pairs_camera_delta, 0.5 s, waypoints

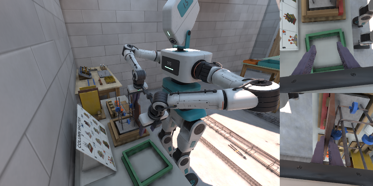R -35 59 954, -14 64 76, -92 20 -34, 12. L 36 202 677, -17 66 74, 88 -23 41, 60. Base. Camera 1439, -3 -90 -44

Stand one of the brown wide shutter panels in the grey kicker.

R: position x=+0 y=+0 z=+0 rotation rx=-0.1 ry=+0.0 rz=+0.0 grip=+12 | L: position x=+0 y=+0 z=+0 grip=-1 | base forward=+0 left=+0 turn_left=+0.0
